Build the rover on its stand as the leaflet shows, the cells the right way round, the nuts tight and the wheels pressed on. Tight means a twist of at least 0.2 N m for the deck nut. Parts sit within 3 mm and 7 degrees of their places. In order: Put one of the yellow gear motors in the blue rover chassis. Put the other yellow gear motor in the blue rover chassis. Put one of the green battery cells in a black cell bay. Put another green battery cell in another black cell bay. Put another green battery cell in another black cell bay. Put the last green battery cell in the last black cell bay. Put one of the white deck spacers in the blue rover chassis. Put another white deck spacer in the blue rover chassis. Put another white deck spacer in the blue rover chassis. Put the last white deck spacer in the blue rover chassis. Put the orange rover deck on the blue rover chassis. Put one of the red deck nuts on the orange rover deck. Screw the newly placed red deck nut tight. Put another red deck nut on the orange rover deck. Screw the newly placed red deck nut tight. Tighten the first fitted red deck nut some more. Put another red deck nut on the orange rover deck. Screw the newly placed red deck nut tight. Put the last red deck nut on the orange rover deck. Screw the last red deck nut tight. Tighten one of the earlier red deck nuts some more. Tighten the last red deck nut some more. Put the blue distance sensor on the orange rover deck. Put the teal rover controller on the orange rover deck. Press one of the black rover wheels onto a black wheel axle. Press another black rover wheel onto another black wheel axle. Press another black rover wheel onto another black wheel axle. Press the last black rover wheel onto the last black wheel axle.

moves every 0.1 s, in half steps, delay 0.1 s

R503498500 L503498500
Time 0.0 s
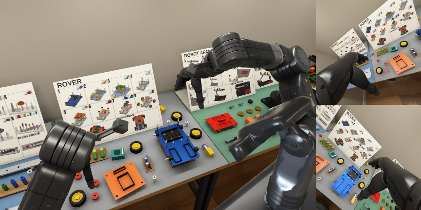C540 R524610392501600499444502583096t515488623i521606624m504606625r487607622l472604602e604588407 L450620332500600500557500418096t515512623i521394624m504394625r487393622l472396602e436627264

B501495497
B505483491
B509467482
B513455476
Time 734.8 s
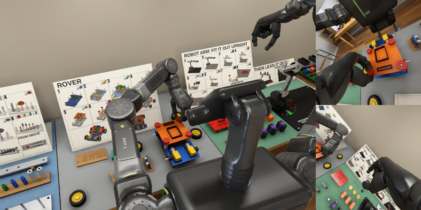C540 R595588441501600499433502574017t515524624i515569626m506544574r490540566l479540559e646599391 L522664424501600499441501581017t515470624i524437625m506438626r490457556l478458551e468624381

L498500495499564502500e580456505
L497500497501556503500t501488497e576436497
L497498497502544501500e565442493
L497498497502532501500e552460494
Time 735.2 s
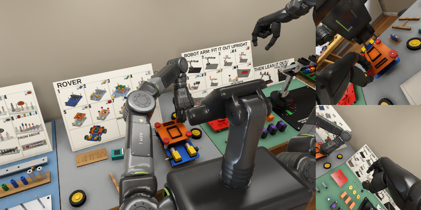C540 R595588441501600499433502574017t515524624i515569626m506544574r490540566l479540559e646599391 L522664423501600499479501598017t514471624i524438625m506439625r490457556l478458551e483617383

L497498497502518501500
hold
hold
hold
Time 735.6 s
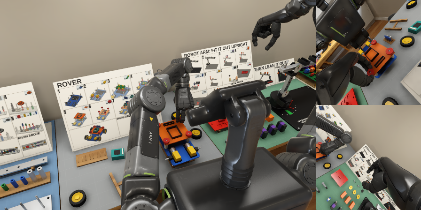C540 R595588441501600499433502574017t515524624i515569626m506544574r490540566l479540559e646599391 L522664423500600499491501600017t515471624i524438625m506439625r490457556l478458551e489611382

hold
Lt501491498i499503499m500504498
L496500499t500497500i500501500m500501500e513500501
Lt500501500i500499500m500499500
L496498499t500501500i500499500m500499500
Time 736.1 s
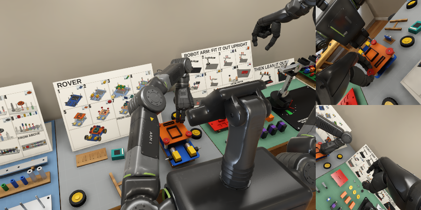C540 R595588441501600499433502574017t515524624i515569626m506544574r490540566l479540559e646599391 L522664423500600499490501600019t515471625i524437625m506438626r490457556l478458551e489611382

Lt500502500i500498500m500498500
Lt500502500i500497500m500498500
Lt500506500i500494500m500492500r500501502l500501501
Li500493500m500490499r500501504l500501503
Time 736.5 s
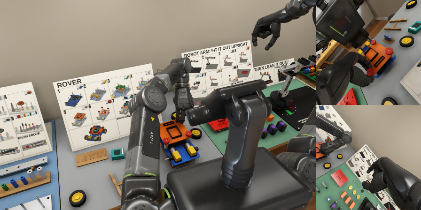C540 R595588441501600499433502574017t515524624i515569626m506544574r490540566l479540559e646599391 L521664424500600499490501600024t515473625i524435625m506435626r490457556l478458551e490611382

Lm500492499l500501503
Lm500497500r500501506l501501506
Lm500501500
Lr500501505
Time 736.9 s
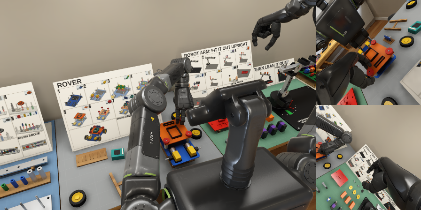C540 R595588441501600499433502574017t515524624i515569626m506544574r490540566l479540559e646599391 L521664424500600499490501600036t515478625i524428625m506427625r490459562l479460556e490611382

Lr500500502l500500502
Lr500500502
hold
L500498496500492500500l500501501
L499496497500482500500e486512503
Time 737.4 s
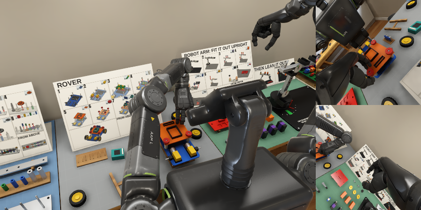C540 R595588441501600499433502574017t515524624i515569626m506544574r490540566l479540559e646599391 L521664424500600499490501600036t515479625i524428625m506428625r490460566l479460559e490611382

L499496497500466500500
L499496497500452500500e448520501
L500494496500434500500e423522498
L498492495500420500500e403532495
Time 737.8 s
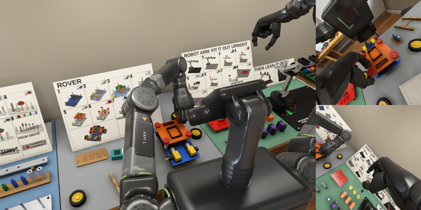C540 R595588441501600499433502574017t515524624i515569626m506544574r490540566l479540559e646599391 L522663424500600499465501594036t515479625i524428625m506428625r490460566l479461560e484612382

L497490497500408500500
L499488497501400498500e387516471
L499490497501394498500
L499494497501392498500
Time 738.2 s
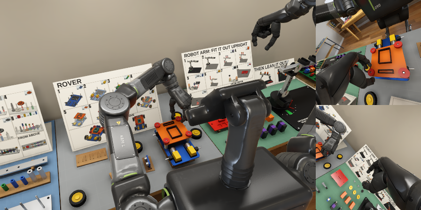C540 R595588441501600499433502574017t515524624i515569626m506544574r490540566l479540559e646599391 L522662424500600499417500556036t515479625i524428625m506428625r490460566l479461560e464616379

L499496497502392501500e415466448
L499498497502394501500
L499498497503394499500e454424446
L499500497501396498500
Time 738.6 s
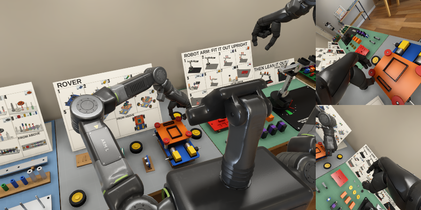C540 R595588441501600499433502574017t515524624i515569626m506544574r490540566l479540559e646598391 L522662425499600500401499487036t515479625i524428625m506428625r490460566l479461560e446611369

L499498497501402498500e517384451
L500500496500408500500
L500500496500410500500
L501496496502410501500e652350449
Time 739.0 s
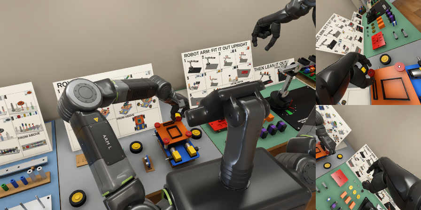C540 R595588441501600499433502574017t515524624i515569626m506544574r490540566l479540559e646599391 L522662425500600499429499429036t515479625i524428625m506428625r490460566l479461560e448590360

L500498496500410500500
L497496497500410500500e695406449
L494498498500410500500e657454464
L496500500502404501500e603488488
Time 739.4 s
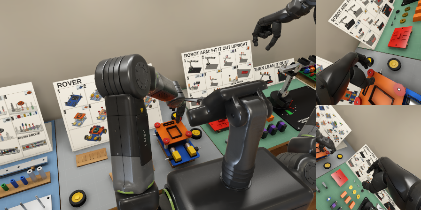C540 R595588441501600499433501574017t515524624i515569626m506544574r490540566l479540559e646599391 L522662424500600499482499402036t515479625i524428625m506428625r490460566l479461560e479566350

L498502499502398501500e551512518
L501502498502394501500e520532542
L501504496500394500500e502548561
L501506496500400500500e494560571
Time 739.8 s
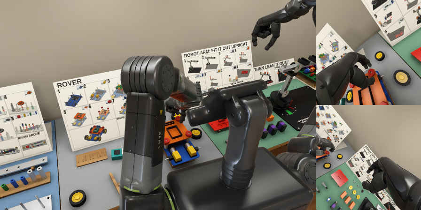C540 R595588441501600499433502574017t515524624i515569626m506544574r490540566l479540559e646599391 L521663425500600501548501412036t515479625i524428625m506428625r490460566l479461560e493566351

L501504496500410500500e492566572
L500502496498424499500e493564564
L500500496498438499500e494560554
L499500497498456499500e495548541
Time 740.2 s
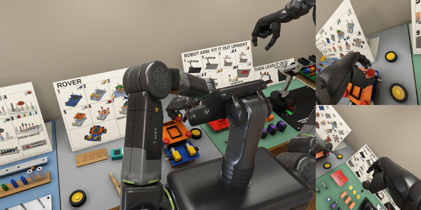C540 R595588441501600499433502574017t515524624i515569626m506544574r490540566l479540559e646599391 L521663424500600500588500452036t515479625i524428625m506428625r490460566l479461560e491577363

L499502497500470500500e494540532
L499500497500484500500
L499500497
hold
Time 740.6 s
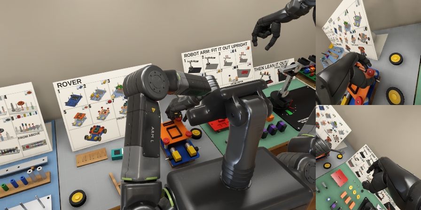C540 R595588441501600499433502574017t515524624i515569626m506544574r490540566l479540559e646599391 L521664424499600500595500470036t515479625i524428625m506428625r490460566l479461560e490585369

L499498497500500500500
L499498497
Lt500494500i500505500m500505500
hold
Li500505500
Lt500495500i500505500m500505500
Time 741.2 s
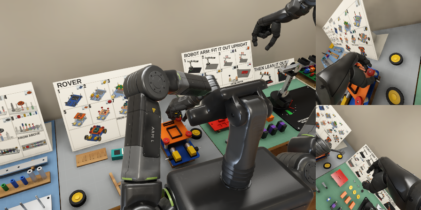C540 R595588441501600499433502574017t515524624i515569626m506544574r490540566l479540559e646599391 L521664424499600500595501470028t515475625i524432625m506431625r490460566l479461560e490585369

Lt500495500i500505500m500505500
Li500505500m500505500
Lt500500499i499500500m500502500
Lt500495498i499502499m500502499l500500499
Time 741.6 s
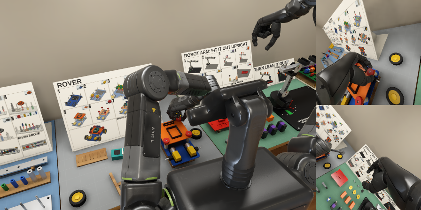C540 R595588441501600499433502574017t515524624i515569626m506544574r490540566l479540559e646599391 L521664424499600500595501470020t515471625i524436626m506436626r490460566l479461560e490585369

Lt501490497i499504498m500503498r500500498l501499498
Lt501487497i499506498m500505498r500500497l501500497
Ll501499497
Lr500500497
Lr500500497l500500498
Ll500500498
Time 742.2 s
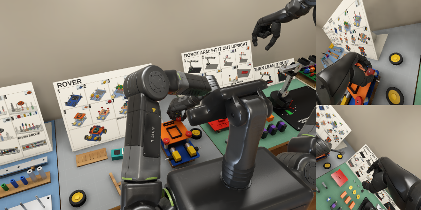C540 R595588441501600499433502574017t515524624i515569626m506544574r490540566l479540559e646599391 L521664424499600500595500470018t515470624i523437625m506436625r490460562l479460556e490585369

Lr500500497l500500498
hold
L499496497500504500500r500499497l500499498
L497496497500510500500e486506503
L497496497500522500500e470510506
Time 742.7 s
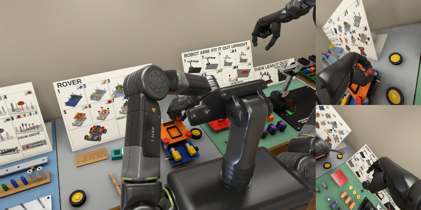C540 R595588441501600499433502574017t515524624i515569626m506544574r490540566l479540559e646599391 L521664424499600500595501468018t515469624i523436625m506436625r490459558l479460553e490585369

L497498497500534500500m500505498r500499498l500499498e451518509
L497498497500550500500e434524511
L498498499501564498500e420528508
L498498499501576498500r499499499
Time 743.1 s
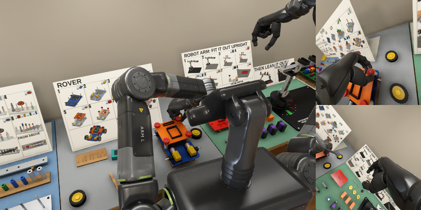C540 R595588441501600499433501574017t515524624i515569626m506544574r490540566l479540559e646599391 L521664424499600500583501444018t516469624i523436625m506437625r490458556l478459551e481587371

L498498499501580498500
L499498497500580500500
L499498497500580500500e429508479
L499498497501580498500
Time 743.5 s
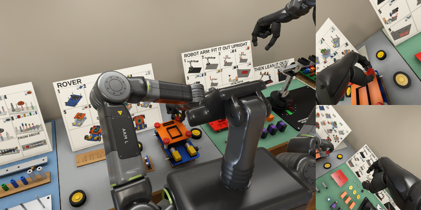C540 R595588441501600499433502574017t515524624i515569626m506544574r490540566l479540559e646599391 L521664425499600500543500410018t516470624i523436625m506437625r490458556l478458551e466590369

L499496497501582498500t499489497i500505499r500499500
L499496497501580498500e431528480
L499496497500580500500
L501498498500580500500
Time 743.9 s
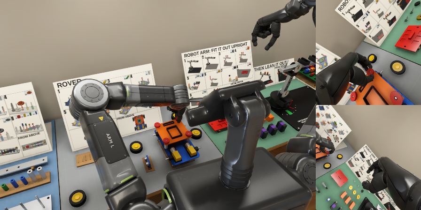C540 R595588441501600499433502574017t515524624i515569626m506544574r490540566l479540559e646599391 L521664425500600500490500401018t516469624i524437625m506437625r490457556l478458551e452594365

L501498498501582498500e452542490
L498498499501582498500
L498498499501582498500
L498500499500582500500
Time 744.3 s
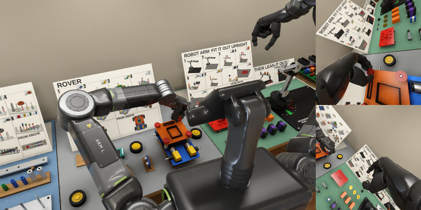C540 R595588441501600499433502574017t515524624i515569626m506544574r490540566l479540559e646599391 L522664425500600500439500420018t515469624i524437625m506437625r490457556l478458551e442601362

L498498499500582500500
L499498497500582500500
L499498497501582498500e520560531
L501498498500582500500
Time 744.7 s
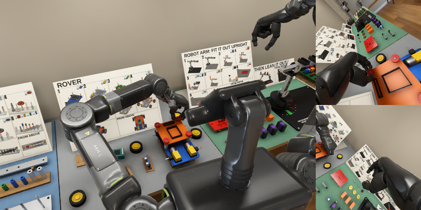C540 R595588441501600499433502574017t515524624i515569626m506544574r490540566l479540559e646599391 L522664425500600500407500464018t516470624i524437625m506437625r490457556l478458551e439616366

L501496496500582500500
L501496496500584500500
L501496496500584500500e568516539
L501496496499584502500
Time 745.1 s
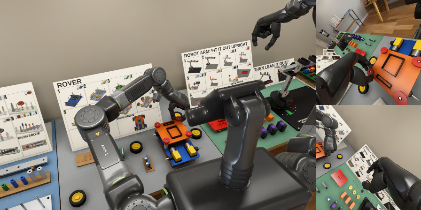C540 R595588441501600499433502574017t515524624i515569626m506544574r490540566l479540559e646599391 L522664424501600500402501517018t516470624i524437625m506437625r490457556l478458551e447624373

L500496496499582502500e584494537
L500498496499582502500
L500496496501582503500e592490529
L498496495501580503500
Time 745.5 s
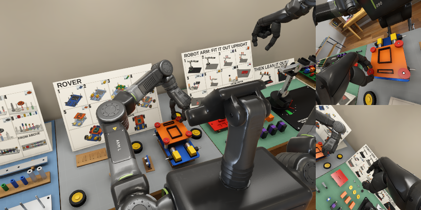C540 R595588441501600499433502574017t515524624i515569626m506544574r490540566l479540559e646599391 L522664424501600499425501566018t516469624i524437625m506437625r490457556l478458551e462625380

L498496495499572502500
L498498495499566502500t498490497e579476511
L498498495499560502500e576448504
L498496495501554503500e577430495
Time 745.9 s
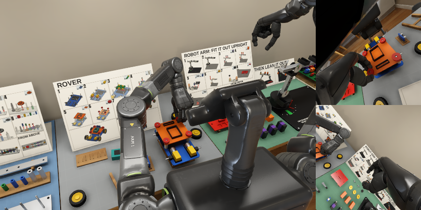C540 R595588441501600499433502574017t515524624i515569626m506544574r490540566l479540559e646599391 L522664424502600499463502593018t515469624i524437625m506437625r490457556l478458551e477623383

L500496496501542503500e569444492
L500494496501530503500e555462491
L500496496500518500500
L500496496500508500500
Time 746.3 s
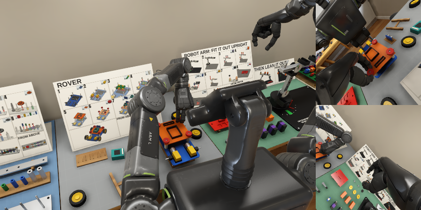C540 R595588441501600499433502574017t515524624i515569626m506544574r490540566l479540559e646599391 L522664424500600499489501599018t514470624i524437625m506437625r490457556l478458551e489612382

hold
Lt501489497
hold
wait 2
Le511496498
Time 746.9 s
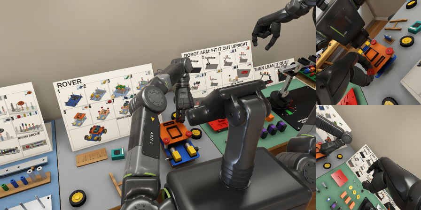C540 R595588441501600499433502574017t515524624i515569626m506544574r490540566l479540559e646599391 L522664424500600499491501600018t515470624i524437625m506437625r490457556l478458551e490611382

hold
Le517488496
L498498495t500493498i499503499m500503499
Lt500499500i500501500m500501500
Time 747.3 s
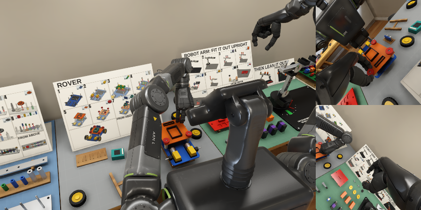C540 R595588441501600499433502574017t515524624i515569626m506544574r490540566l479540559e646599391 L522664424500600499490501600018t515470624i524437625m506437625r490457556l478458551e491610381

Lt500501500i500499500m500499500
Lt500501500i500498500m500498500
Lt500502500i500497500m500498500
Lt500502500i500497500m500497500
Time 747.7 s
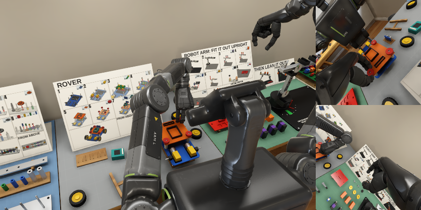C540 R595588441501600499433501574017t515524624i515569626m506544574r490540566l479540559e646599391 L522664423500600499490501600022t514472625i524436625m506435625r490457556l478458551e492609381

Lt500507500i500493500m500493500r500502502l500501501
Lt500506500r500503504l500501503
Lr500502507l501503504
Ll501501506
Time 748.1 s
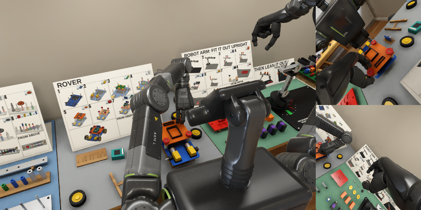C540 R595588441501600499433502574017t515524624i515569626m506544574r490540566l479540559e646599391 L522664423500600499491501600034t514478625i524429625m506429625r490459559l478460553e492609381

Lt501500500r500500504l500500504
Lr500500502l500500503
Lr500500502l500500502
L497498497r500500502
L497498497500498500500l500500502e495512502
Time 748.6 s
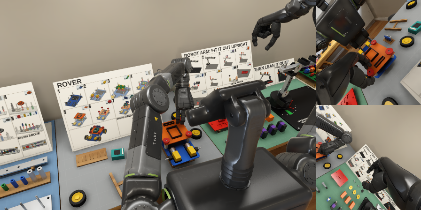C540 R595588441501600499433502574017t515524624i515569626m506544574r490540566l479540559e646599391 L522664423500600499491501600035t515478625i524428625m506428625r490460564l478461558e492609381

L498500495500490500500
L498500495500478500500e473512503
L497498497500464500500e460516504
L498494499500448500500e442516499
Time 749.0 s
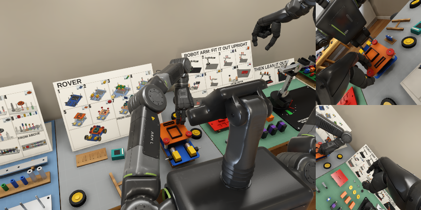C540 R595588441501600499433502574017t515524624i515569626m506544574r490540566l479540559e646599391 L522664423500600499484501599035t515478625i524428625m506428625r490460566l478461560e489610381

L499494497500432500500e420518495
L497492497500418500500e400524492
L497490497500406500500e385532481
L499488497500398500500e382528472
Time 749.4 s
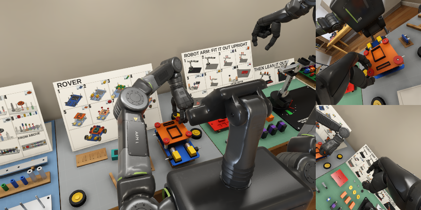C540 R595588441501600499433502574017t515524624i515569626m506544574r490540566l479540559e646599391 L522663424500600499445501583035t515478625i524428625m506428625r490460566l478461560e474613381

L501488498503394499500
L501494498503392499500
L498494499503392499500
L499498497501394498500
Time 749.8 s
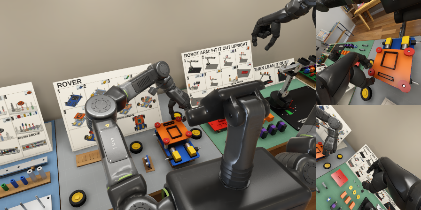C540 R595588441501600499433502574017t515524624i515569626m506544574r490540566l479540559e646599391 L522662424500600500404500528035t515478625i524428625m506428625r490460566l478461560e452615374

L499500497501394498500e456428447
L501498496500396500500
L500496496500404500500
L500500496500412500500e552378460
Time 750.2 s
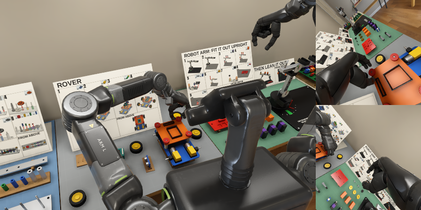C540 R595587441501600499433502574017t515524624i515569626m506544574r490540566l479540559e646598391 L522662425500600500409500458035t515478625i524428625m506428625r490460566l478461560e443602364

L499500497502414501500
L499498497502414501500
L497496497500414500500e671376450
L496496499500410500500e677410453
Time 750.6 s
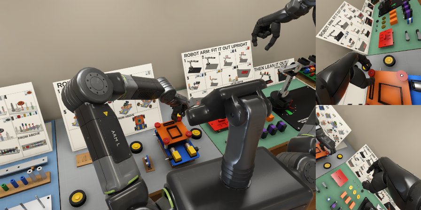C540 R595588441501600499433502574017t515524624i515569626m506544574r490540566l479540559e646599391 L522662425500600500448500415035t515478625i524428625m506428625r490460566l478461560e459577356

L496496499502406501500e640452470
L496500499502400501500e584490500
L496502500502396501500e538518530
L498504499500394500500e513542554
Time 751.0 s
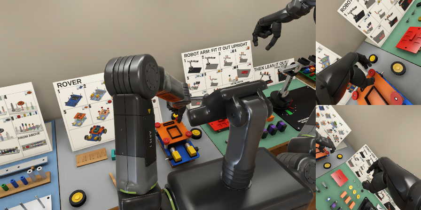C540 R595588441501600499433501574017t515524624i515569626m506544574r490540566l479540559e646599391 L521662425500600500507500400035t515478625i524428625m506428625r490460566l478461560e486565349

L501506498500396500500e504558568
L501504496500402500500e500568573
L500504494500410500500e499574570
L498502493498424499500e498570559
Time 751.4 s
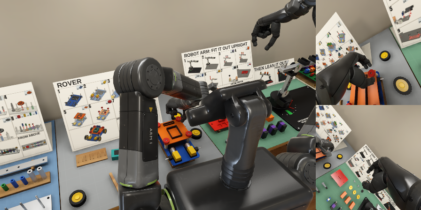C540 R595588441501600499433502574017t515524624i515569626m506544574r490540566l479540559e646599391 L520663425500600501569501428035t515478625i524428625m506428625r490460566l478461560e487574360

L500504496498440499500e500564549
L499502497498458499500e500552539
L499500497500472500500e497540529
L500500496500484500500
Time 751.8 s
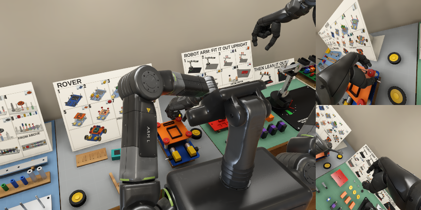C540 R595588441501600499433502574017t515524624i515569626m506544574r490540566l479540559e646599391 L520664424500600500593500463035t515478625i524428625m506428625r490460566l478461560e486586370

hold
hold
hold
Lt500497500i500503500m500503500
Lt500494500i500505500m500505500
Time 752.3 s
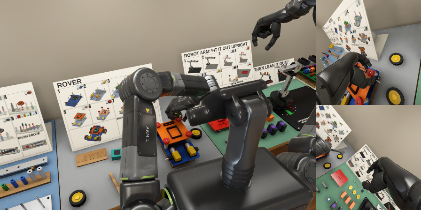C540 R595588441501600499433502574017t515524624i515569626m506544574r490540566l479540559e646599391 L521664424499600500595500470035t515478625i524428625m506428625r490460566l478461560e486589372

hold
Lt500495500i500505500m500505500
Lt500495500i500505500m500505500
Lt500500499i500505500m500505500
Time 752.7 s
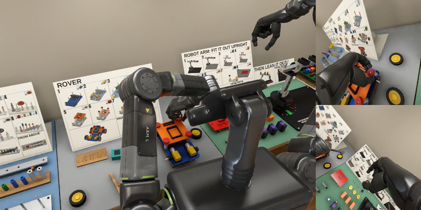C540 R595588441501600499433502574017t515524624i515569626m507544574r490540566l479540559e646599391 L521664424500600500595500470025t515473625i524433625m506433625r490460566l478461560e486589372

Lt500501500i500505500m500505500
Lm500505500
Lt500499500i499501500m500501500
Lt500494499i499502499m500502499r500500499l501500499
Lt501489497i499504498m500503497r500500497l501500497
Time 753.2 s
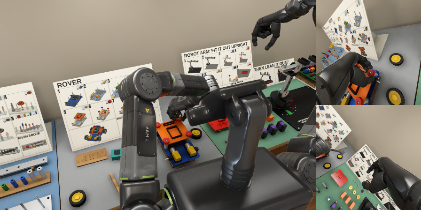C540 R595588441501600499433502574017t515524624i515569626m506544574r490540566l479540559e646599391 L520664424499600500595500470020t515474625i524438626m506439626r490460566l478461560e486589372

Lt501488497i499506498m499505497
Lr500500497l501500497
Li499507498m500506498r500500497l501500497
hold
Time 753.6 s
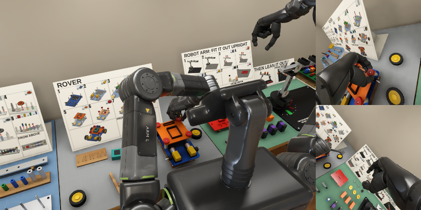C540 R595588441501600499433502574017t515524624i515569626m506544574r490540566l479540559e646599391 L521664424500600500595500470017t515471624i524438625m506439625r490460563l479461557e486589372

L499496497500508500500r500500497l500500498e492506503
L499496497500516500500t501489497r500499497l500500498
L499498497500530500500e463518507
L499498497500542500500r500499498l500499498e446530511
